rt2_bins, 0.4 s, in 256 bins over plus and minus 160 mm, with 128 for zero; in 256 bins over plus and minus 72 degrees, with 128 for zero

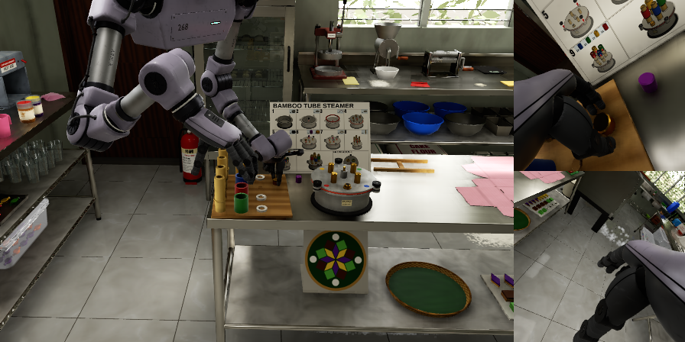R 481 -310 413, 0 0 -100, 82 57 0, 96, tips 15 -12 123, 26 105 124, 5 106 125, -16 106 122, -40 102 103. L 100 344 32, 0 0 -100, 76 -65 0, 44, tips 15 -17 124, 23 -76 125, 5 -76 125, -11 -40 66, -27 -38 59. Base. Camera 1082 -887 806, -60 68 -43, 75 66 0

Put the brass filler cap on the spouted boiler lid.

0 128 128 128 128 128 128 0 128 128 128 128 128 128 128 128 128 128 128 128 128 128 128 128 128 126 128 128 128 138 128 128 128 128 128 128 128 128 128 128 128 128 128 128 128 128 128 128
